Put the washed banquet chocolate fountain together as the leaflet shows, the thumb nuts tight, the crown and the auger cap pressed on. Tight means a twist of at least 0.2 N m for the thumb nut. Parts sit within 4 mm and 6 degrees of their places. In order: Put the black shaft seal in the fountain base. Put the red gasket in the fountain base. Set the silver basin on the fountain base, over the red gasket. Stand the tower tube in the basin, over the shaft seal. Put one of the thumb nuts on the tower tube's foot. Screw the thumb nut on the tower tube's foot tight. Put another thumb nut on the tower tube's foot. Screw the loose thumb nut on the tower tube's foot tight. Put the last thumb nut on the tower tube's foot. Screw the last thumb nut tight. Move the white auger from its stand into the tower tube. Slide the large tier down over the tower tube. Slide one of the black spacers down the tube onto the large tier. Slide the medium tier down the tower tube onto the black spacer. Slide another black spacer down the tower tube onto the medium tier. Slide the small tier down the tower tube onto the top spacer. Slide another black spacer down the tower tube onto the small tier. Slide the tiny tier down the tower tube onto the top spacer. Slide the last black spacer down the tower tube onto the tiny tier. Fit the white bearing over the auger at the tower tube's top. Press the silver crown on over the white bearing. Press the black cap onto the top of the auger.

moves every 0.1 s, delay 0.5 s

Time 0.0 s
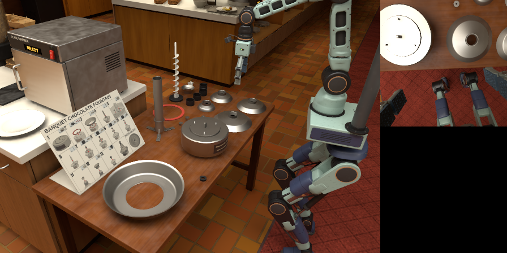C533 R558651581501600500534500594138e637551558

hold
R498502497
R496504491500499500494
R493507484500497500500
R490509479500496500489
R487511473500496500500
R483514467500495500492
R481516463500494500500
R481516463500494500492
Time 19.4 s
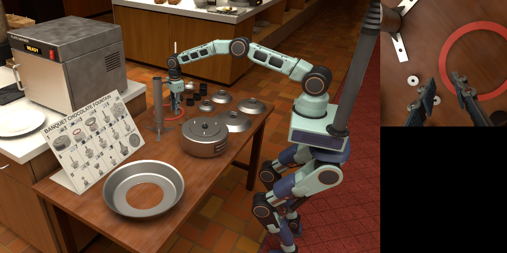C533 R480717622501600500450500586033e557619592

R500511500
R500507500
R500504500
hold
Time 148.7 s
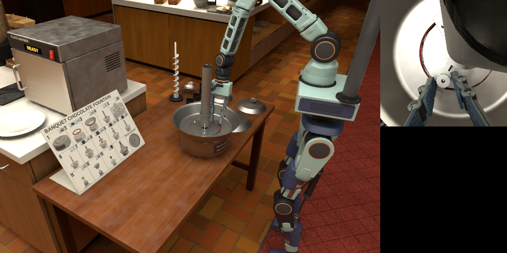C533 R533699568492598480407500536032e568548579

hold
hold
hold
hold
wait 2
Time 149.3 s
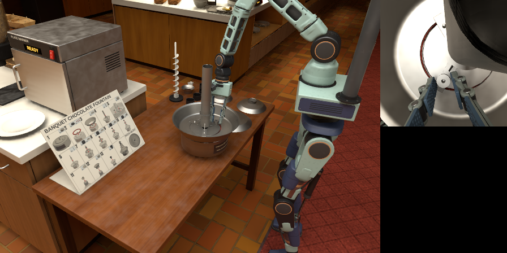C533 R533699568492598480407500537023e568548579

hold
R500500500500504500500
R500500500500509500500
R501500500500514500500
R501500500500517500500
R501500500500519500500
R501500499500518500500
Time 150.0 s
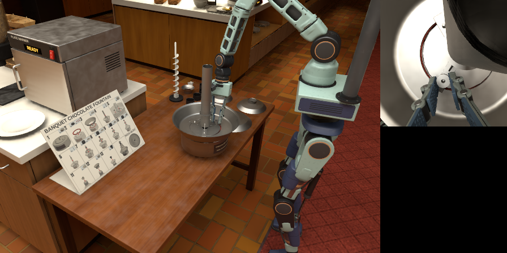C533 R533699568492598480408500539022e568548579

R501500499500518500500
R501500499500518500500
R500500499500519500500
R500500499500519500500
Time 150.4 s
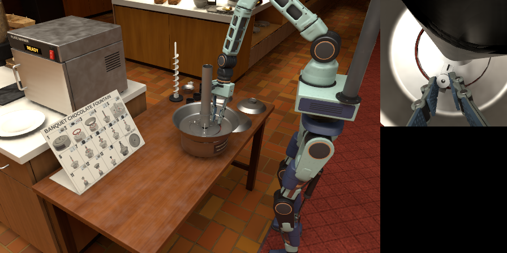C533 R533699568487598483420500560022e569547580

R500500499500518500500
R500500499499518500500
R500500499499518500500
R500500499500519500500
